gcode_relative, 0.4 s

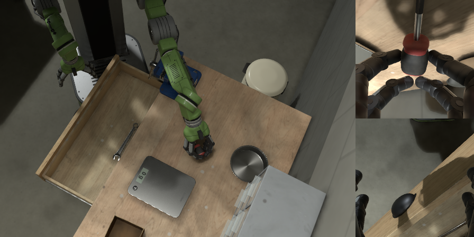R 355 -159 155, 0 0 -100, 0 100 0, 126, tips 18 -74 147, 18 74 147, -18 74 147, -18 -74 147. L 846 223 228, 57 9 -82, -16 99 0, 29, tips 18 22 147, 18 -23 146, -18 -9 142, -18 9 142. Camera 1215 -81 1698, -34 16 -93, 30 95 6

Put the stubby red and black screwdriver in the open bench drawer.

T2 G91 G1 X-1.5 Y-0.9 Z1.3 A0.0 B0.0 C0.0 S14.4
